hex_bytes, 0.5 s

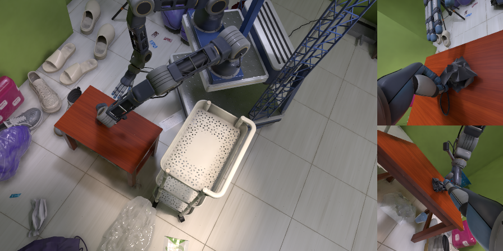R -96 1461 840, -13 97 -22, -54 -26 -80, 25, tips 46 87 62, 22 121 81, 3 129 86, -15 122 82. L -198 1478 701, -8 100 -3, 36 0 -93, 0, tips 11 -35 104, 15 -42 105, 4 -39 104, -10 -38 102. Camera 1842, 14 90 41, 99 -16 0

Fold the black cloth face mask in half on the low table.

42D8858077D88AC4D9B128008008008008008008008008008008008007FF7FB800800800801FFF800800800800800800800800800800800800
